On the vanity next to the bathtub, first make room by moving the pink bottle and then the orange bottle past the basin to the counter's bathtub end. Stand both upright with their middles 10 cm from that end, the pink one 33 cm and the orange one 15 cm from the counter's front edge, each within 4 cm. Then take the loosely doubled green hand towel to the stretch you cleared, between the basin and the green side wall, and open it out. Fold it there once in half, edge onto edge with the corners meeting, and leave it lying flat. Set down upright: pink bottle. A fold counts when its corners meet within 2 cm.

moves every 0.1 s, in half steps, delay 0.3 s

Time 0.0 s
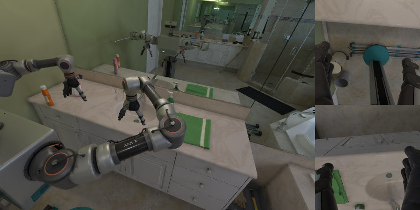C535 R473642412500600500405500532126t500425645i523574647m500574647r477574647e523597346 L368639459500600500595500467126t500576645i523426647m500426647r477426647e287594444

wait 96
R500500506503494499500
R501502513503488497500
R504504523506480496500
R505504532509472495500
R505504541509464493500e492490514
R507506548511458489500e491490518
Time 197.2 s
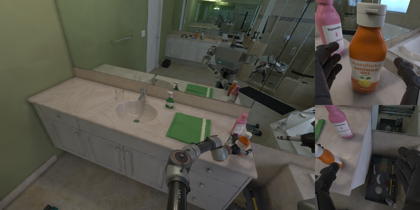C535 R698637387504571571600500494108t500436645i523562647m500562646r477562647e743622283 L653675408587512548548500412100t500560645i523441647m500442647r477443647e535639339

hold
hold
hold
hold
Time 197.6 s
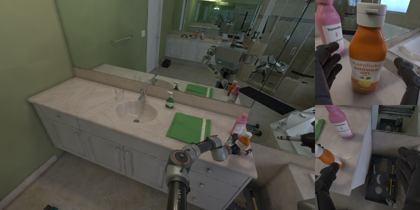C535 R698637387504571571600500494108t500436645i523562647m500562646r477562647e743622283 L653675408587512548548500412100t500560645i523441647m500442647r477443647e535639339

hold
Ri500503500m500501500r500503499
Rt500496500i500515497m500504500r500514497
Rt500492500i500524493m500508500r500529491
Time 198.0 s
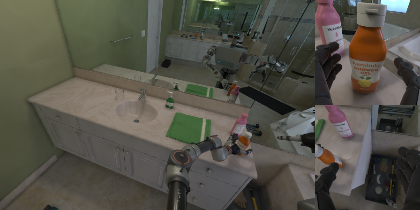C535 R698637387504571571600500494108t500436645i523562647m500562646r477562647e743622283 L653675408587512548548500412100t500560645i523441647m500442647r477443647e535639339

Rt500491500i500531487m500510500r500530488
Rt500492499i500524488m500508500r500526486
Ri500514491
Rt500497500i500508494r500508494
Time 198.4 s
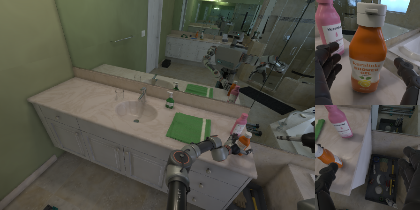C535 R698637387504571571600500494116t500433645i523575644m500566646r477576644e743622283 L653675408587512548548500412100t500560645i523441647m500442647r477443647e535639339

Ri500505496
hold
hold
hold
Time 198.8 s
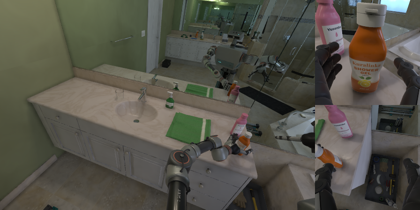C535 R698637387504571571600500494126t500424645i523600631m500574646r477602630e743622283 L653675408587512548548500412100t500560645i523441647m500442647r477443647e535639339

hold
hold
hold
Le506494500
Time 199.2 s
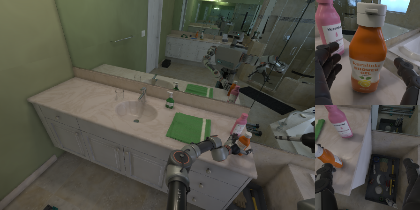C535 R698637387504571571600500494126t500424645i523602629m500574646r477603629e743622283 L653675408587512548548500412100t500560645i523441647m500442647r477443647e535639339

Le508486501
R500502500 Le512480503
Le510482502
Le512480503
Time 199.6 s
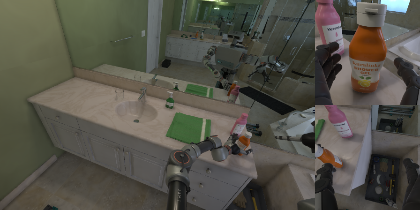C535 R698636387504571571600500494126t500424645i523602629m500574646r477603629e743621283 L653675408587512548548500412100t500560645i523441647m500442647r477443647e535639339

Rt500504500m500496500 L496500499e506480502
R498496495t500509500m500490500 L484496492e479492505
R494494487t500511500m500488500 L465492480e446506507
R489492479t500510499m500489500e498506495 L438486467
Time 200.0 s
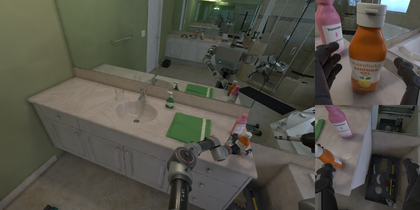C535 R698637387504571571600500494126t500424645i523602629m500574646r477603629e743621283 L653675408587512548548500412100t500560645i523441647m500442647r477443647e538633340

R484490474t500508499m500489500 L414482457500500500500
R469492479496500499500t500507500m500488500 L400478458498500506500
R450496491494498500500t500506500m500488500 L394476464495502513500
R429500506489496500500t500507500m500488500 L389478476494502521500e387492477
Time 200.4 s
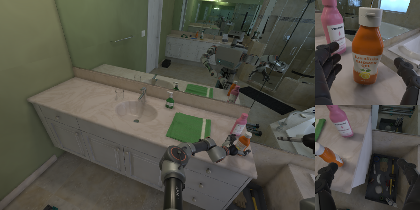C535 R697636384504571571600501494109t500435645i523602629m500562647r477603629e743622282 L645673404587512548549500413100t500560645i523442647m500442647r477443647e525636341

R414502516487494499500t500508500m500488500 L391478483493502529500e398482475
R406504521487494499500t500508500m500488500 L389478486491504533500e408458477
R403504522487494499500t500509500m500488500 L386478489491504533500e418440478
R404504520487494499500t500509500m500495500 L387478492491502533500
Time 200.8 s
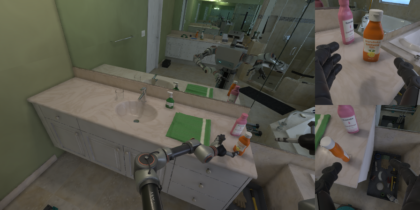C535 R686635382503573568600500495087t500443645i523602629m500548647r477603629e742619290 L621669397585523548549502413100t500560645i523442647m500442647r477442647e497643336

R404504520487494499500t500509500m500495500 L387480492489502534500
R403504522487494499500t500509500 L386478494489502534500
R401506521487494499500t500509500e434466590 L386480494491502535500
R402504519487494499500t500510500e428466584 L386480496491502535500
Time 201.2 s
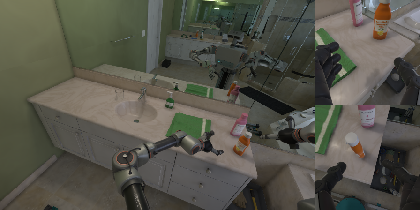C535 R665636386501580560600499500066t500451646i523602629m500535647r477603629e734612312 L596664394577546545546509412100t500560645i523442647m500442647r477442647e478632330

R404502520487494499500t500503499i500499501m500492498e427472576 L386480496491502535500
R404504520487494499500t500512497i500496503m500479494r500497503 L386480494490500537500
R404506520487494499500t500501499i500500499m500499500r500500499 L386480494488500536500
R403506522489494500500t500502500i500501499m500507502r500500499 L386480496488500536500
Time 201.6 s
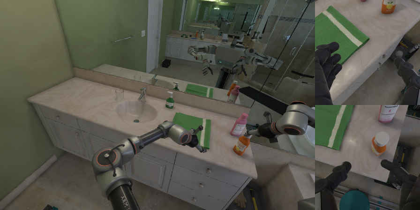C535 R643637391499585552600498504054t500461646i523602629m500533647r477603629e720604333 L570660393563567540542514410100t500560645i523442647m500442647r477442647e465621323

R403504522489494500500m500512503r500502498 L387480498491500535500e482454476
R404504520487492499500 L385480498491500535500e485454477
R404504520489492500500 L386480496490500537500e487460478
R403504522489494500500 L386482496490500537500e489462479
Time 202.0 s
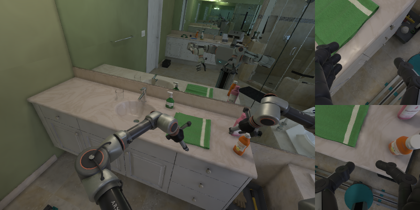C535 R618638396498591542600498509044t500466644i523602629m500528646r477601630e696600352 L542656391541585533537518409100t500560645i523442647m500442647r477442647e456609314

R406504521489494500500 L386482496491500535500
R408504520489494500500 L390482495491500535500
R417504519491496501500 L403484496491500533500
R439504513494496500500 L427488499494498526500
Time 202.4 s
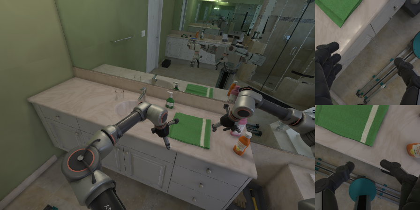C535 R596639401497595532599499515048t500466645i523602629m500532647r477603629e674599360 L516652389518595526531520407100t500560645i523442647m500442647r477442647e453601309

R463502507497498501500 L453490499496498516500
R483500504 L477494499
L496498500500500504500
hold
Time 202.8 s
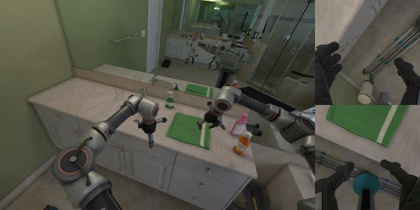C535 R580640404497597525598499518048t500466645i523602629m500532647r477603629e659599363 L497649388499598521527521406100t500560645i523442647m500442647r477442647e452598306

L499500502
hold
hold
hold
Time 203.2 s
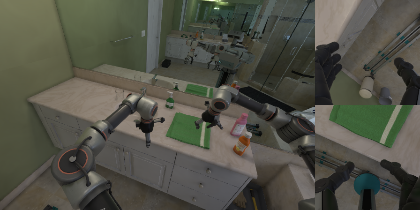C535 R579640404496597526598500518048t500466645i523602629m500532647r477603629e659599363 L495649388497598521526521406100t500560645i523442647m500442647r477442647e452597306

hold
Li500499500m500499500r500498500
Lt500504501i500489499m500496500r500491499
Lt500509501i500473494m500490500r500475495
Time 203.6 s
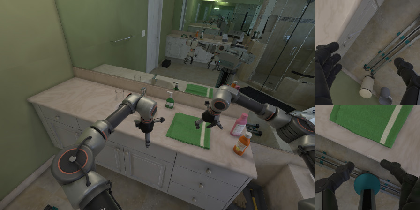C535 R579640404496596526598500518048t500466645i523602629m500532647r477603629e659599363 L495649388496598521526521406100t500560645i523442647m500442647r477442647e452597306

Lt500511501i500469490m500487500r500464488
Lt500511500i500473488m500488500r500467485
Li500482489r500479487
Lt500505499r500490492
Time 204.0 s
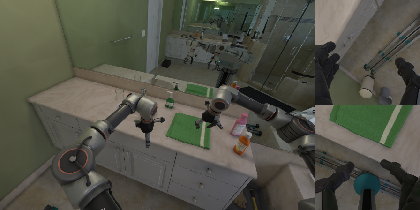C535 R579640404496596526598500518048t500466645i523602629m500532647r477603629e659599363 L495649388496598521526521406108t500564645i523430646m500438647r477432646e452597307

Li500493494
Li500495496
hold
hold
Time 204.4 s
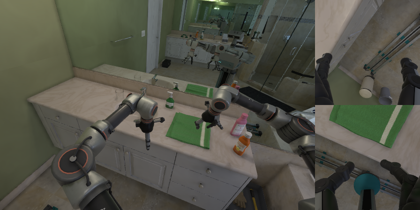C535 R579640404496596526598500518048t500466645i523602629m500532647r477603629e659599363 L495649388496598521526521406126t500575645i523401632m500426647r477398630e452597307

hold
hold
B501502498
B504508494
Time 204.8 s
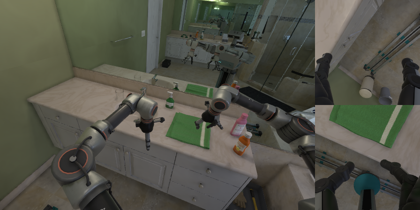C535 R579640404496596526598500518048t500466645i523602629m500532647r477603629e659599363 L495649388496598521526521406126t500576645i523397629m500426647r477397629e452597307

B509516488
B513524481
B516531476
B520538471
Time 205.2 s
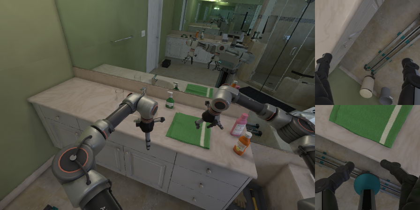C535 R579640405496596526599500516048t500466645i523602629m500532647r477603629e657599363 L495648390496598521525521405126t500576645i523397629m500426647r477397629e450597310

B522545466
B523550462
B524555459
B523559457
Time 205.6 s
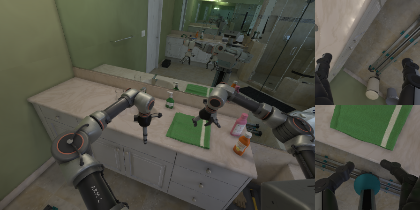C535 R576640410498596526600500510048t500466645i523602629m500532647r477603629e652599362 L491649401498598521518521404126t500576645i523397629m500426647r477397629e442597323

B522562456
B520564455
B518565455
B515563456
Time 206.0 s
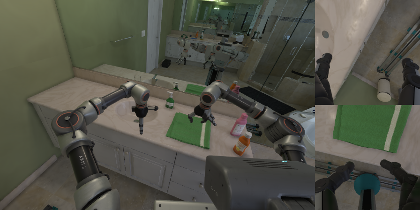C535 R571640417501596526600500497048t500466645i523602629m500532647r477603629e641599360 L486649419501598521506521402126t500576645i523397629m500426647r477397629e427597347

B512561457
B510557460
B507552464
B504546468
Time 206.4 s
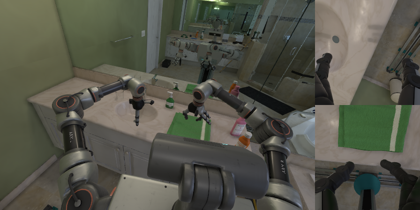C535 R564640422505596526599500483048t500466645i523602629m500532647r477603629e626599356 L480649435504598521492521402126t500576645i523397629m500426647r477397629e412597373

B503539473
B502532478
B500523484
B500514490
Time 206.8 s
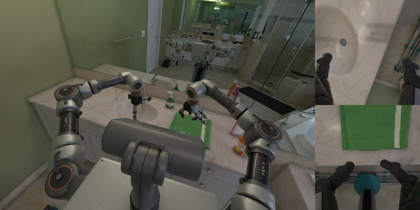C535 R559640424508596525596500472048t500466645i523602629m500532647r477603629e613599351 L477649447506598520481521404126t500576645i523397629m500426647r477397629e403597393

L503498497 B501506496
hold
hold
hold
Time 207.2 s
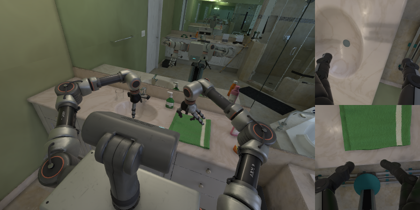C535 R556640424509596525594499467048t500466645i523602629m500532647r477603629e606599348 L476649451507598520476521405126t500576645i523397629m500426647r477397629e399597401

hold
hold
hold
hold
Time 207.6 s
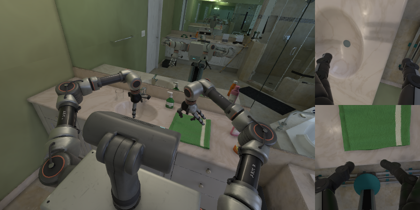C535 R557640423509596525594500467048t500466645i523602629m500532647r477603629e606599348 L476649451507598520476521405126t500576645i523397629m500426647r477397629e399597401

hold
hold
hold
hold
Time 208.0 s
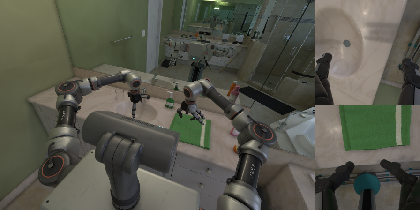C535 R557640424509596525594500467048t500466645i523602629m500532647r477603629e606599348 L476649451507598520476521405126t500576645i523397629m500426647r477397629e398597401

hold
hold
hold
hold
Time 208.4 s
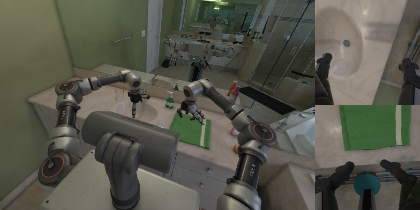C535 R557640424509596525594500467048t500466645i523602629m500532647r477603629e606599348 L476649451507598520476521405126t500576645i523397629m500426647r477397629e398597401

R495512502 L499504502t500498500m500501500
R490528505497500501500 L499508504497500501500t500493500m500507500
R481546510495500502500 L499514508495500502500t500488500m500512500
R473562513495500502500 L497520512495500502500t500489500m500511499
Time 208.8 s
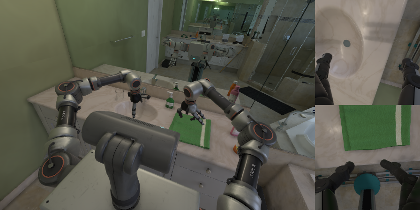C535 R556640424509596525594500467048t500466645i523602629m500532647r477603629e606599349 L476649451507598520476521405126t500576645i523397629m500426647r477397629e398597401

R471572514495500502500 L497524514495500502500t500491500m500510499
R469578514495500502500 L495524513493500502500t500493500m500510500
R469578514495500502500 L496524511493500502500t500494500m500512500
R469576514493498502500 L497524512495500502500t500494500m500512500
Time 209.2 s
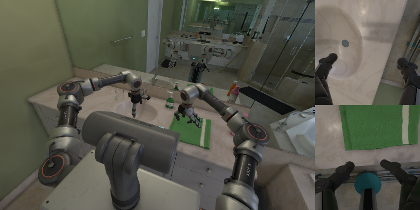C535 R553650425508597522594500467048t500466645i523602629m500532647r477603629e603604351 L476651453506598517476518405110t500565645i523397629m500437647r477397629e400599402

R471574514494498504500 L497524512495500502500t500493500m500511500
R474568511495500502500 L497520512495498502500t500492499m500512500
R479550509497500501500 L498516510497500503500t500492499m500512500
R485532505499500502500 L498510506497500501500t500491500m500512500
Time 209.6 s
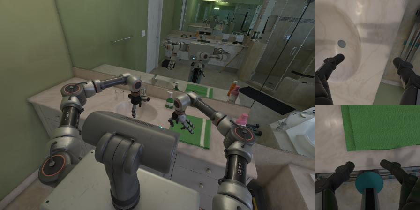C535 R545667428506598516594499467048t500466645i523602629m500532647r477603629e597613356 L475657455504599512475513404089t500558646i523397629m500451647r477397629e402602404

R493514502 Lt500491500m500512500
R498504499500500500500 L501500498t500491500m500510500
Lt500491500m500505500
Lt500490500m500504500
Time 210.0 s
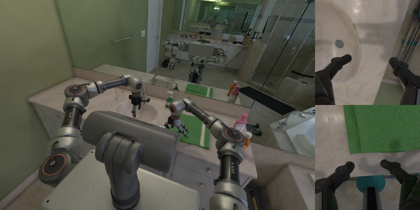C535 R541679430505599513595500467048t500466645i523602629m500532647r477603629e592620359 L474661457503600508476509403068t500550645i523397629m500464647r477397629e405604405

Lt500488500
Lt500488500
Lt500496499i500501501m500507498r500501501
Lt500488497i500505505m500520493r500504503
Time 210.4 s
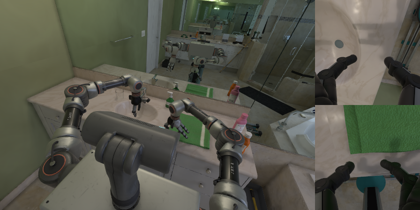C535 R540680430505599513594500467048t500466645i523602629m500532647r477603629e592620359 L474661457503600508476509403047t500538645i523397629m500473647r477397629e405604405

Lt500496500i500500501m500499500r500500499
Lr500499499
hold
Li500499499
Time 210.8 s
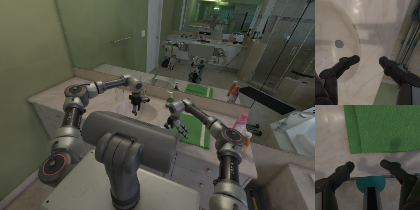C535 R540680430505599513595500467048t500466645i523602629m500532647r477603629e592620359 L474661457503600508476509403030t500530644i523398630m500481645r477398630e405604405

hold
hold
hold
Li500498498
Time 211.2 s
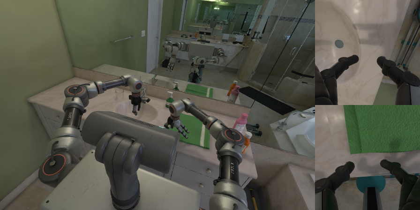C535 R540680430505599513595500467048t500466645i523602629m500532647r477603629e592620359 L474661457503600508476509403034t500527645i523399630m500475646r477397629e405604405

hold
hold
hold
R508510518
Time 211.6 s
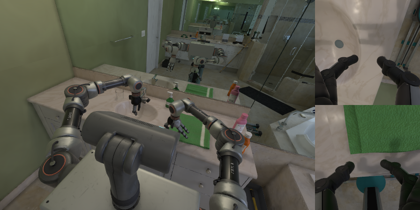C535 R540680430505599513594500467048t500466645i523602629m500532647r477603629e592620359 L474661457503600508476509403034t500527645i523399631m500475646r477397629e405604405

R514520536
R514534542
R514542540500500500500
R508536524
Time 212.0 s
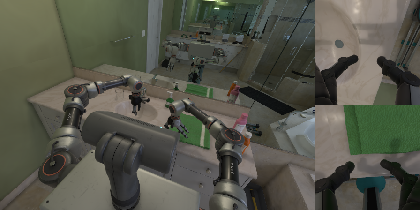C535 R541680432505599513595500467048t500466645i523602629m500532647r477603629e591620360 L474661457503600508476509403034t500527645i523399631m500475646r477397629e405604405

R502526507
R500512500
hold
hold
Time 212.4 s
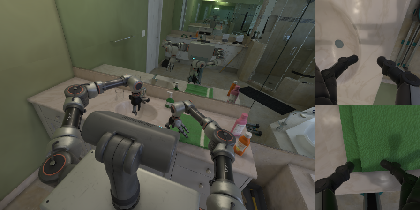C535 R544688440504599512595500467048t500466645i523602629m500532647r477603629e585625362 L474661457503600508476509403034t500527645i523399631m500475646r477397629e405604405

R500502500
hold
hold
hold
